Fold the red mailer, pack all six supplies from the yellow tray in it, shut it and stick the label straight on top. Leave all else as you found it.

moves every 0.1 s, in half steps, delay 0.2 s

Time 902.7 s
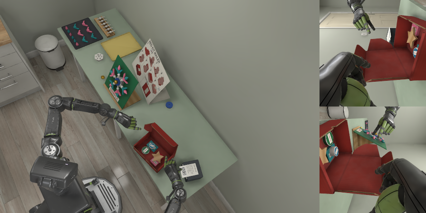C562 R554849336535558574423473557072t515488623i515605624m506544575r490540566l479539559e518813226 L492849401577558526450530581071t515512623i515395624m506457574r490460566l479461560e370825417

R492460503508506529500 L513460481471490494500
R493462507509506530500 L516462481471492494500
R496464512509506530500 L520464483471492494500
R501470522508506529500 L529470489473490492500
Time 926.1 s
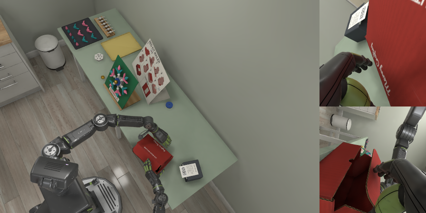C562 R526865335533538586410486540096t515488623i521606624m504606626r487607622l472601604e515826215 L538882384515598514424502565096t515512623i521394624m504393626r487393622l472397603e439829391

hold
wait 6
R500496503502500499500
R501496504502500496500
R505496507502500496500
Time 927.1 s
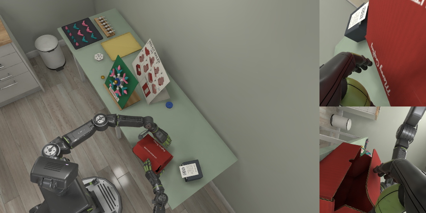C562 R526865335533538587410486540096t515488623i521606624m504606626r487607622l472601604e515826215 L538882384515598514424502564096t515512623i521394624m504393626r487393622l472397603e439829391

R507498510504500495500
R505500511505500494500i501499500
R503500508506502491500i501500500
R501504504507504490500
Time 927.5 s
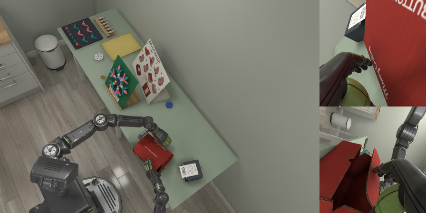C562 R528864336533535588409487540096t515488623i521605625m504606626r487607622l472601604e515827216 L538882384515598514424502564096t515512623i521394624m504393626r487393622l472397603e439829391

R501508504509504489500
R500510503509504489500i501502500
R500510503509506489500
R500512503510506490500
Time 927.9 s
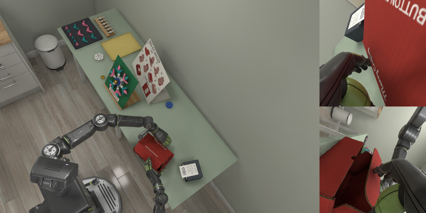C562 R529865337537527589409491541096t515488623i521604625m504606626r487607622l472601604e514831216 L538882384515598514424502564096t515512623i521394624m504393626r487393622l472397603e439829391

R500512503510506490500 Li500501500
R500510503509504489500
R501508504507504490500
R502508506506504491500 Li501500500
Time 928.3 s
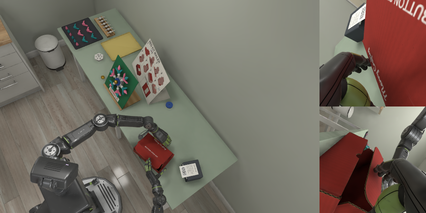C562 R529867337542517589410494543096t515488623i521607624m504606626r487607622l472601604e513837215 L538882384515598514424502564096t515512623i521395624m504393626r487393622l472397603e439829391

R503510508507504493500
R503508508505504494500 Li501502501
R500506507i502498501 Li501503501
R501502504500502497500 Li501504501
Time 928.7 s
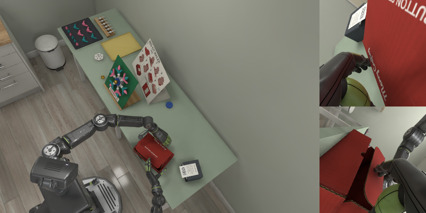C562 R530869338544510589411497545096t515488623i521607623m504606626r487607622l472601604e512842215 L538882384515598514424502564096t515512623i521395624m504393626r487393622l472397603e439829391

Ri502496501 Li501504501
Ri502495501 Li500505502
Li500507502
Ri502494502 Li501506501
